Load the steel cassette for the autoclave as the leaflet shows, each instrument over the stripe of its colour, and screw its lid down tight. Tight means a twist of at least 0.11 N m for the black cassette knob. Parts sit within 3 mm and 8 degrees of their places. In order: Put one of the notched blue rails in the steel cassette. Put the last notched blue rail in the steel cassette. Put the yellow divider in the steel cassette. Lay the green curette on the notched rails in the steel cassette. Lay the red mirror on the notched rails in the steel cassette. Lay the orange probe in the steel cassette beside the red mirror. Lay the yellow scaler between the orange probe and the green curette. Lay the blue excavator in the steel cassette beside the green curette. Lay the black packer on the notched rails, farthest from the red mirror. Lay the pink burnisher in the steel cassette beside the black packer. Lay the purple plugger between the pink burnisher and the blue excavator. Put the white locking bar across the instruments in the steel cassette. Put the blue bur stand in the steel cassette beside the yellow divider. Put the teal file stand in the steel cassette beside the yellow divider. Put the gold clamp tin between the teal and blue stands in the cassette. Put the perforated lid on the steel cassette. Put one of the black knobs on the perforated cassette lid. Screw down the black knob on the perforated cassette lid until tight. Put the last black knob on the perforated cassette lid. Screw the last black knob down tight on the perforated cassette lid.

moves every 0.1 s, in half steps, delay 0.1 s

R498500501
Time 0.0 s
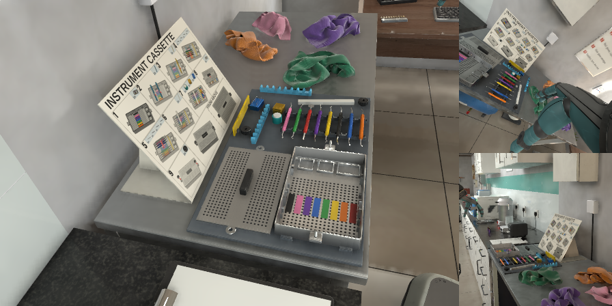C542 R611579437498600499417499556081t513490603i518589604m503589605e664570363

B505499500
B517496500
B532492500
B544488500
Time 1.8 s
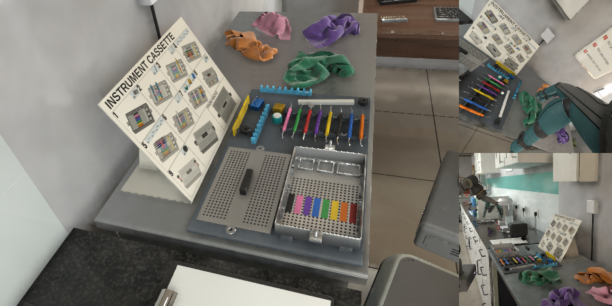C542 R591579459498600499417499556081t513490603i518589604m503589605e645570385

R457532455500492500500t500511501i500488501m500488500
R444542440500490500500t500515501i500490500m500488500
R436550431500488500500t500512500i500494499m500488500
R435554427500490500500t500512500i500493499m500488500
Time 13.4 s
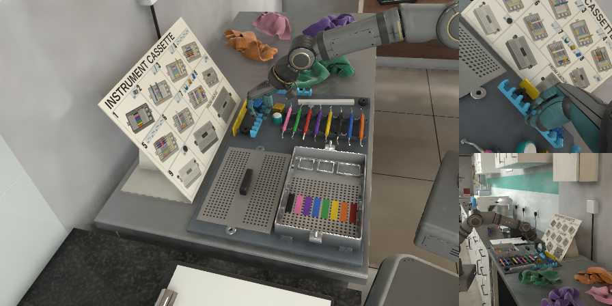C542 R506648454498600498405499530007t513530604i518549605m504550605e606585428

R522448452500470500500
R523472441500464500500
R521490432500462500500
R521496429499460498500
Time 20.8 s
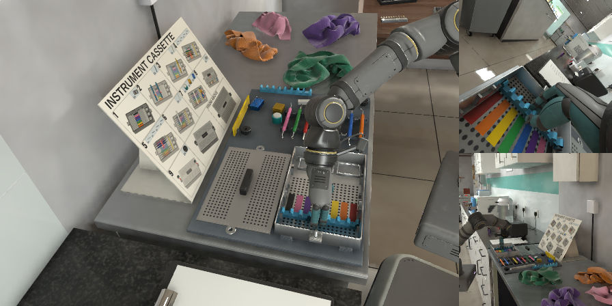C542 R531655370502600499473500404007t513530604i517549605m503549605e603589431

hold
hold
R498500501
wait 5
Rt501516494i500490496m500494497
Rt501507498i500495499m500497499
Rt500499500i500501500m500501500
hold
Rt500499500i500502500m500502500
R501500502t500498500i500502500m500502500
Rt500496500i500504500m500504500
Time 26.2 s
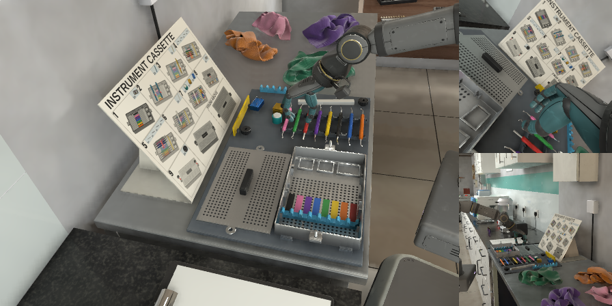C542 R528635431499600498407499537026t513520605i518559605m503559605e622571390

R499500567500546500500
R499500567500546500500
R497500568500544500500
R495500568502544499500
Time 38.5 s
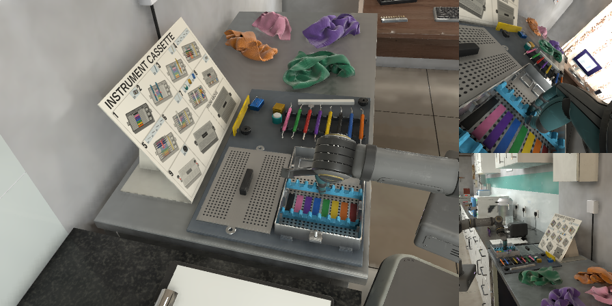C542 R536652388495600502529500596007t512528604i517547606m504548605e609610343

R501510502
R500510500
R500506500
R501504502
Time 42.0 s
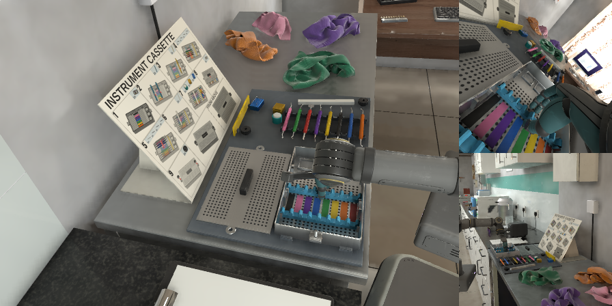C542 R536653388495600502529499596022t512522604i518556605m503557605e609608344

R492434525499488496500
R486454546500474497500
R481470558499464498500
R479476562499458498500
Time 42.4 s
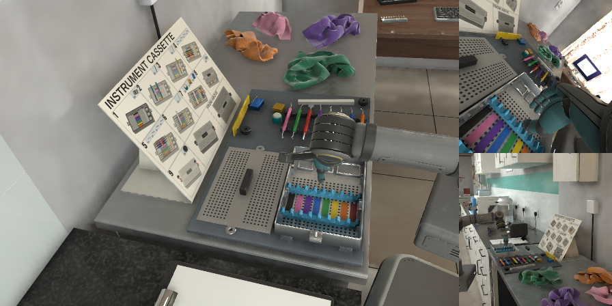C542 R535642391498600501523499597022t512522604i518556605m503557605e608603347

R478476563500458500500
R478476563501458502500
R477476562501458502500
R475478563501458502500
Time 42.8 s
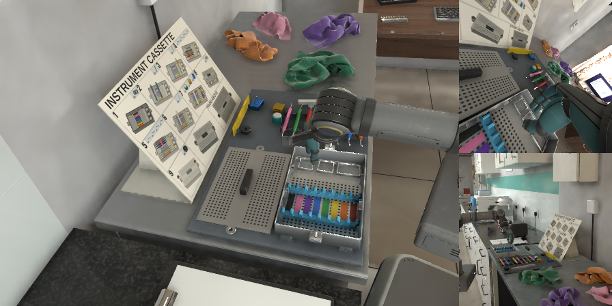C542 R531638401498600500498500600022t512522604i518556605m503557605e608598351

R471486564500458500500
R466494568500458500500
R463500571500456500500
R463502571501456502500
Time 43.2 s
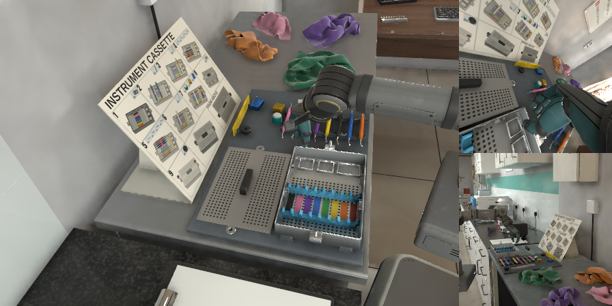C542 R526635412498600500474500597022t512522604i518556605m503557605e607592356

R464504572500458503500
R464504572500458503500
R463506574498458501500
R461506575498456501500
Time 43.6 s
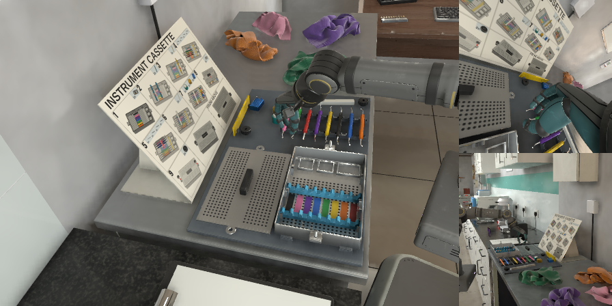C542 R520636424498600499450500587022t512522604i518556605m503557605e604587366

R463506576500458500500
R464504575500458503500
R466506574500458503500
R464506572500458503500
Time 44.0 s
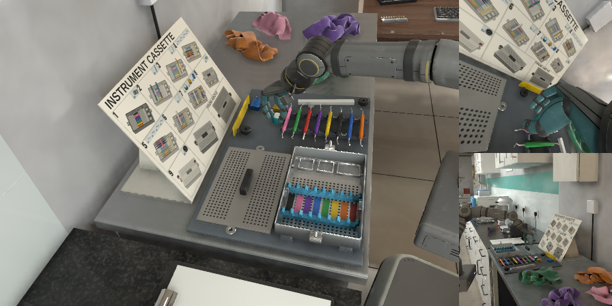C542 R514637436499600499430500572022t512522604i518556605m503557605e600584378

R464506575500456503500
R463506576498458501500e461522578
R459512575498460501500e450538571
R452520570498464501500e441556566
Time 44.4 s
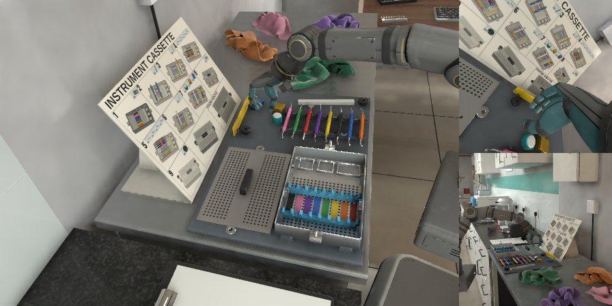C542 R507638449499600499415500552022t512522604i518556605m503557605e595584392

R444530564498468501500e438572566
R443534559498472501500e441584569
R449534548498478501500e452580564
R462528535498484501500e467568557
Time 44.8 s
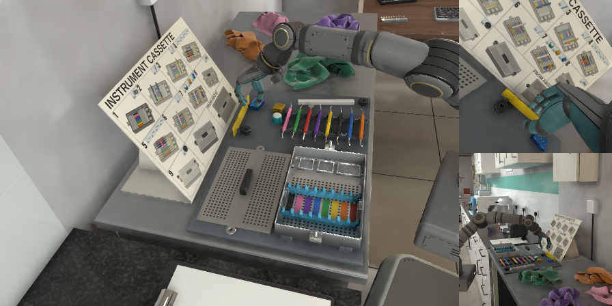C542 R498642460499600498406500535022t512522604i518556605m503557605e584595403

R476518518498490501500e483544536
hold
R497502503
hold
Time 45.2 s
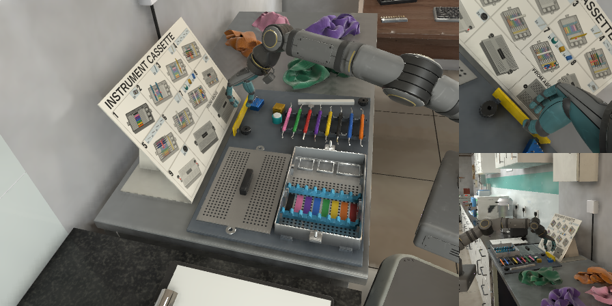C542 R493645465499600498404500528022t512522604i518556605m503557605e580604411

hold
hold
R498506501
R496514501
R494522502500502500500e492514494
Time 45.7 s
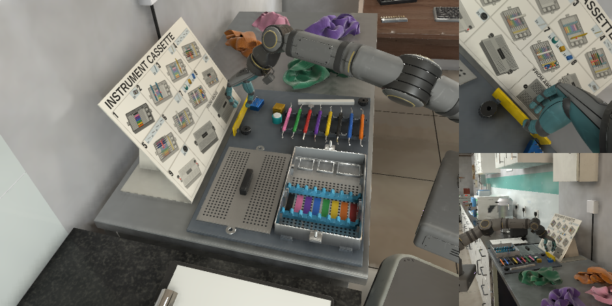C542 R493646465499600498404500528022t512522604i518556605m503557605e580605411

R494524502e489516491
R496522501e492514491
R498520501e495508494
R501518502e499506496
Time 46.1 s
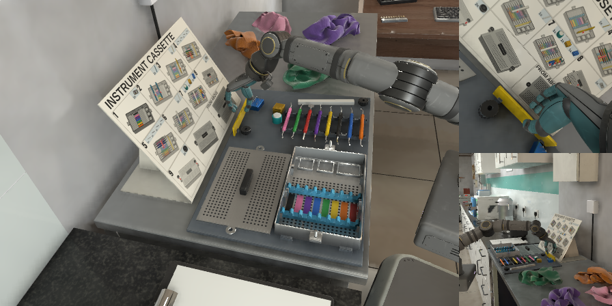C542 R492650465499600498404500529022t512522604i518556605m503557605e578607410

R501518502
hold
hold
hold
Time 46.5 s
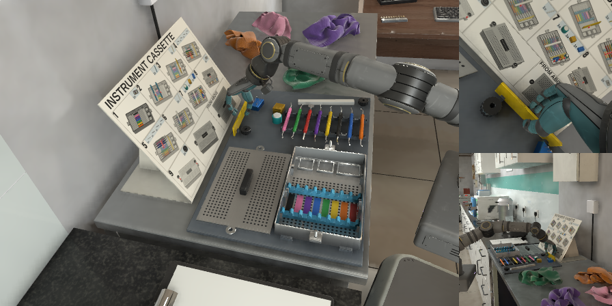C542 R492653465499600498404500529022t512522604i518556605m503557605e578608410

Rt500502500i500498500m500497500
Rt500504500i500496500m500495500
Ri500496500m500495500
Rt500503500i500496500m500495500
Rt500503500i500496500m500495500
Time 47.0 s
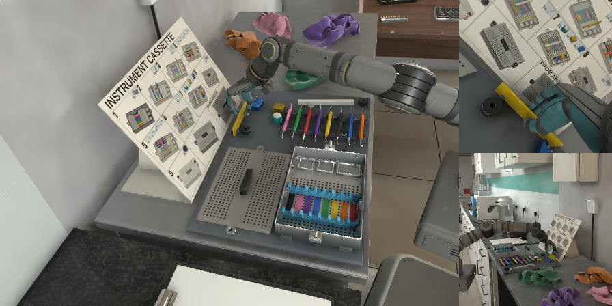C542 R492653465499600498404500529015t512525604i518553605m503552605e578608410

Ri500496500m500495500
Rt500503500i500495500m500495500
Rt500503501i500495500m500495500
Rt500503501i500495500m500495500
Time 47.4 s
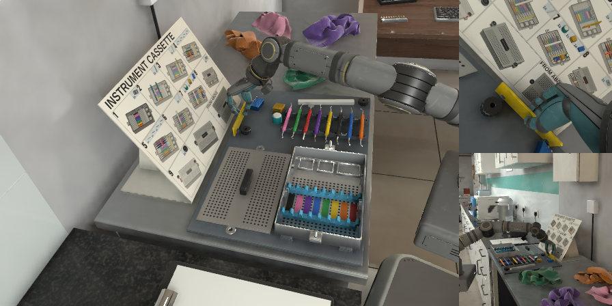C542 R492653465499600498404500529007t513528604i518548605m503546605e578608410

Rt500504500i500495500m500496500
Ri500498499m500498499
Rt501511496i499495497m500497497
Rt502517493i499491495m500494496
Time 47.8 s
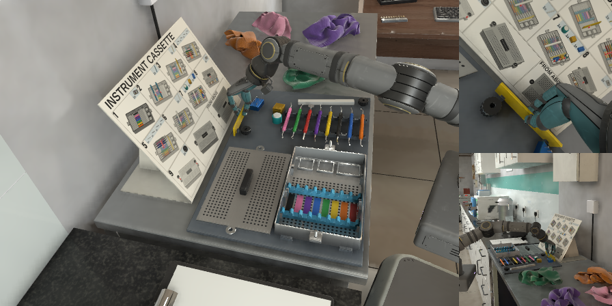C542 R492653465499600498404500529002t513529605i518544605m503544606e578608410

Rt502519492i499489495
Rm501492497
hold
Rm501492496
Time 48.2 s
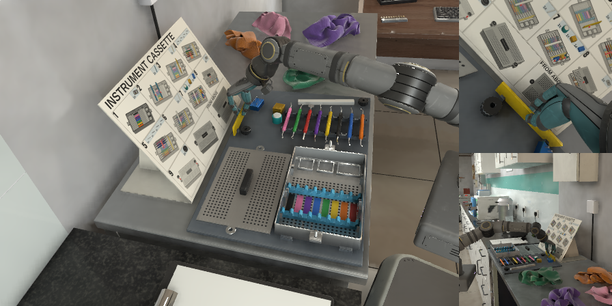C542 R492653465499600498404500529000t513532604i518544605m503544605e578608410

R500496500
R500492500
R501484502
R501478502
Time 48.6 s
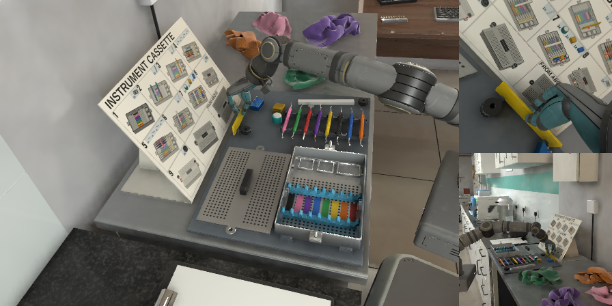C542 R492652465499600498404500529000t513531604i518544605m503544605e578608410

R503468500
R503456500
R513448491501496502500
R527444479500488500500
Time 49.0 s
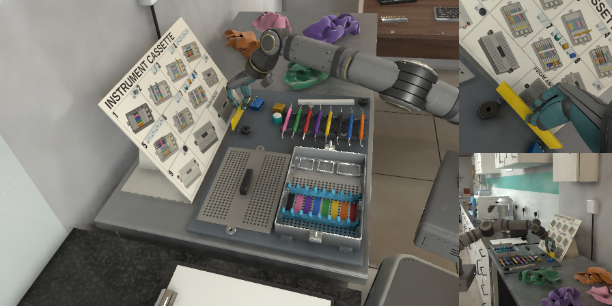C542 R492647465499600498404500529000t513532604i518544605m503544605e579607411

R544446462500480500500
R555448451500472500500
R558458445500468500500
R554468443500464500500
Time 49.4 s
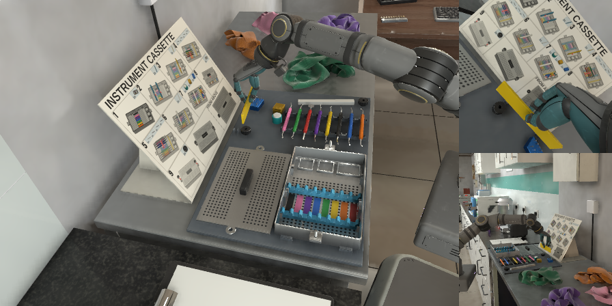C542 R499638458498600498401499517000t513532604i518544605m503544605e582598405

R547478444499462498500
R541488444499458498500
R537494445499458498500
R537498445499458498500
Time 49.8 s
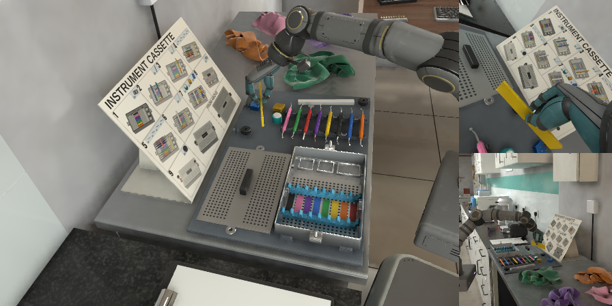C542 R507634449499600498400499494000t513532604i518544605m503544605e589589399

R537500445499458498500
R538500446499458498500e523482483
R537500448500458500500
R536498446500458500500
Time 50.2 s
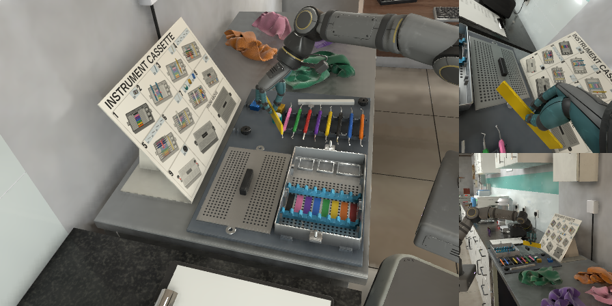C542 R513634439500600498405499470000t513532604i518544605m503544605e594585397

R536498446500458500500
R536496446499456498500
R536496446499458498500
R536498446499458498500
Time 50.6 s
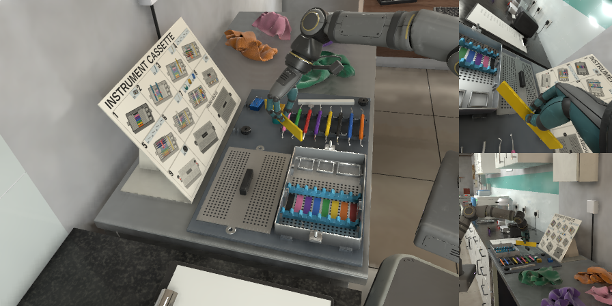C542 R519634430500600498415499447000t513532604i518544605m503544605e598581394

R537498445499458498500
R537498445500458500500t500517493
R536498446500458500500
R536498446500458500500
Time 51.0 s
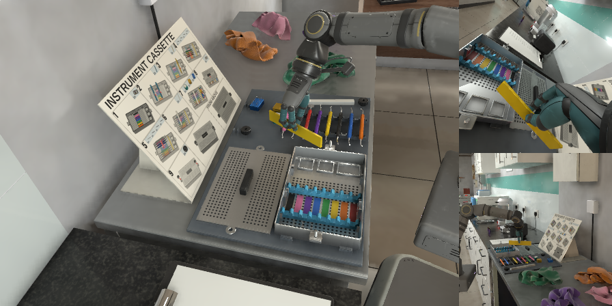C542 R525634420501600498431499428000t513532604i518544605m503544605e602579393

R536500446499458498500
R536502446499458498500
R541512444499458498500
R547526444500458500500
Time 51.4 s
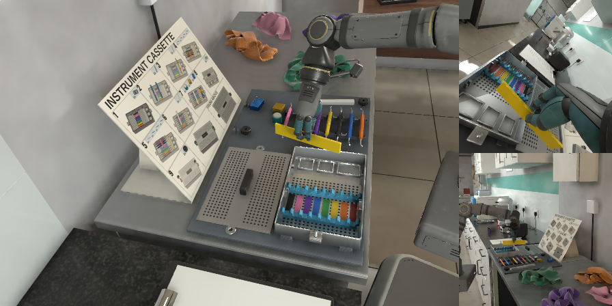C542 R531634410501600499450499413000t512532604i518544605m503544605e606577392

R547534447500462500500
R540532458499470498500
R528522471499480498500
hold
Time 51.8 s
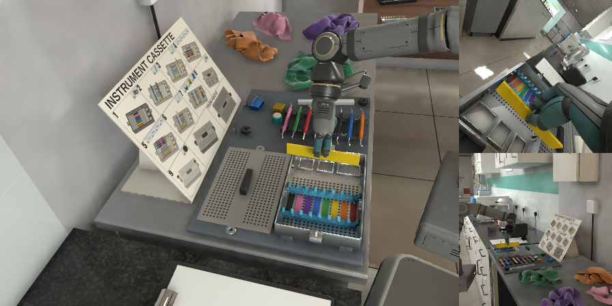C542 R538640401501600499470499405000t512532604i518544605m503544605e610575391

R506504495
Rm501492495
hold
hold
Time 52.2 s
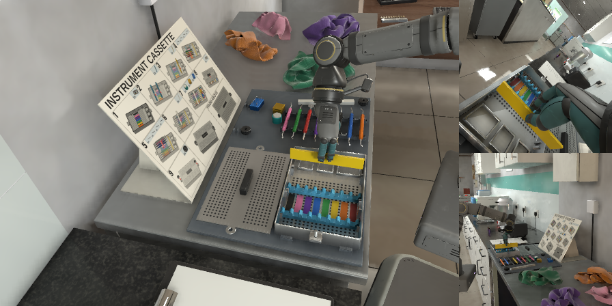C542 R539641400502600499472499404000t512532604i518544605m502543605e611575391

hold
R503502503500498500500
R504504502
R504506502
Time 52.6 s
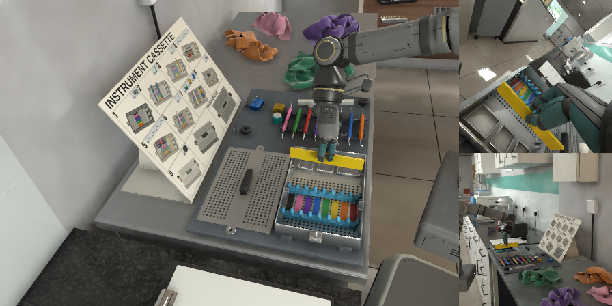C542 R539641400502600499473499404000t512531604i518544605m502543605e610575391

R504504502500498500500
R504504502
R506506500502498499500
R506508500
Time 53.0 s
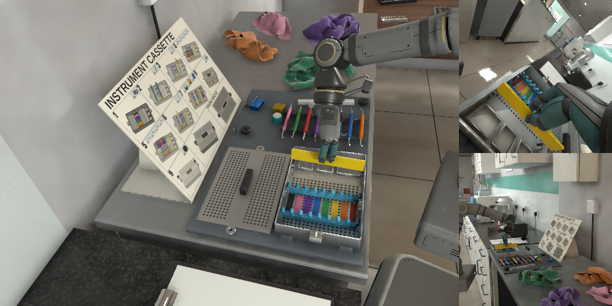C542 R540642400502600499474499404000t512531604i518544605m502543605e610575391

R503510500
R501510502
R501510502
R500510503
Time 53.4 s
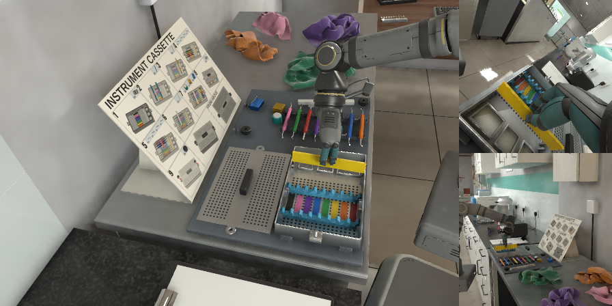C542 R541644400502600499474500403000t512531604i518544605m502543605e610575390

R500510503
R500512503
R501512502
R500512500
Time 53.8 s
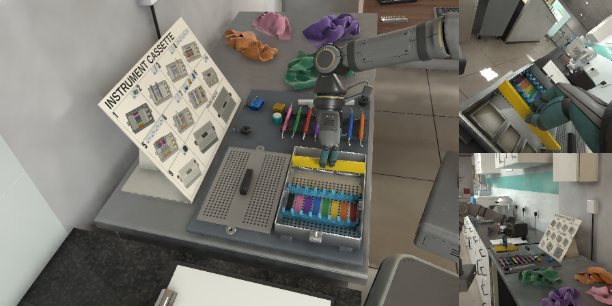C542 R541645400502600499474500403000t512531604i518544605m502543605e609575390

R500500503
R501498502
hold
hold
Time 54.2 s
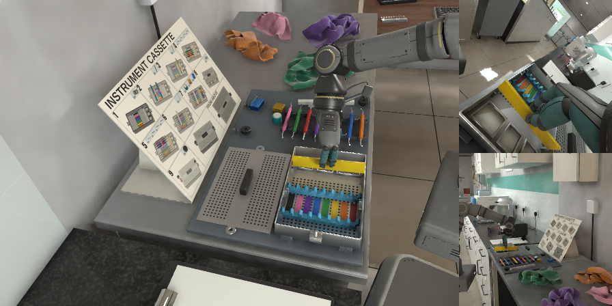C542 R541645400502600499474500403000t512531604i518544605m502543604e609575390

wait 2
R498500501
hold
R498498501
R496498501
hold
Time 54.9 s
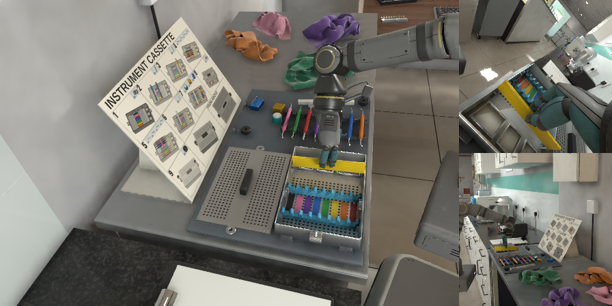C542 R541645400503600499474500403000t512531604i518544605m502543605e609575390

R497498503500500503500t500518493m502491496
R500498503500500506500
R501498502501500507500
R501498502502500509500
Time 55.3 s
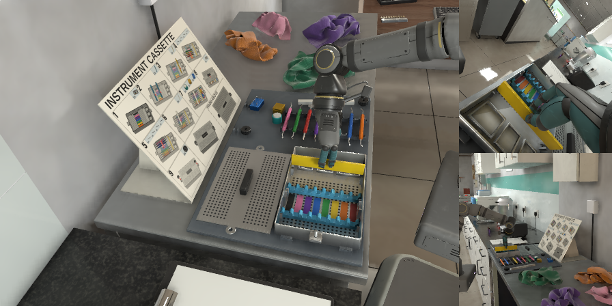C542 R540645400501600499474500403000t512531604i518544605m502543605e609575390

R503500500502500509500
R503500500502498509500
R503500500501500507500
R501498502501500507500
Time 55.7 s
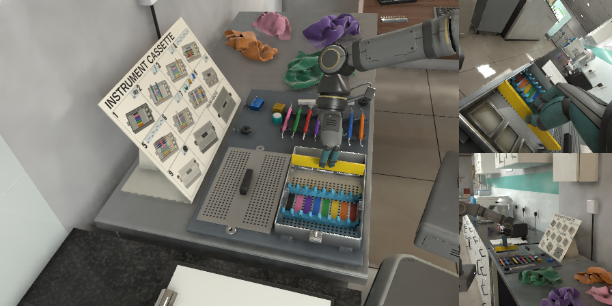C542 R540645400496600500475499403000t512531604i518543605m502543605e612574391

R501498502
hold
hold
hold
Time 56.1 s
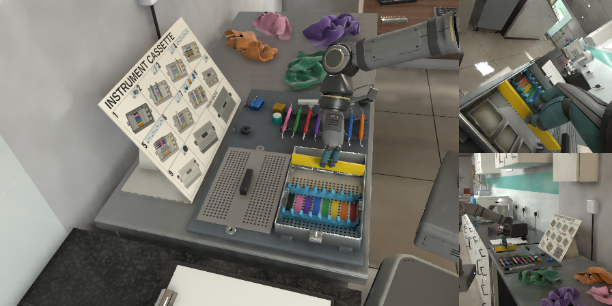C542 R541645400493600501474499403000t512531604i518543605m502543605e614573391

hold
R500500500
R500502500
hold
R500504500
R500506500
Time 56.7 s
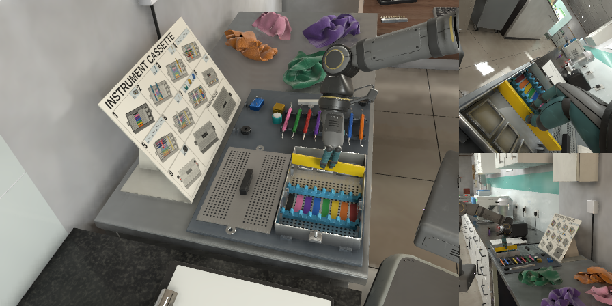C542 R541645399493600501475499403000t512531604i518544605m502543605e614573391

R500508500
R500508500
R500508503
R500510503
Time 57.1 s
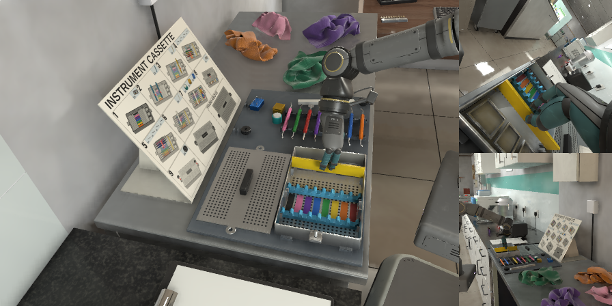C542 R540647399493600501475499403000t512531604i518543605m502543605e614573391

R500510503
R500510500
R501510502
R501510502
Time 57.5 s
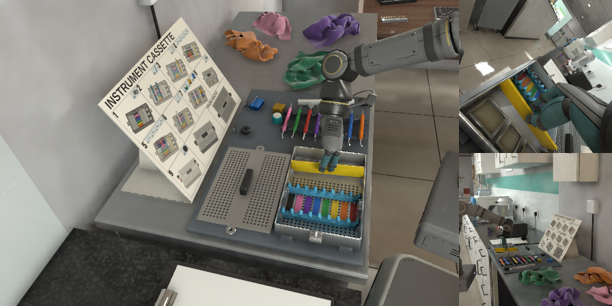C542 R540648399493600501474499403000t512531604i518543605m502543605e613574390

R501498502
hold
hold
hold
hold
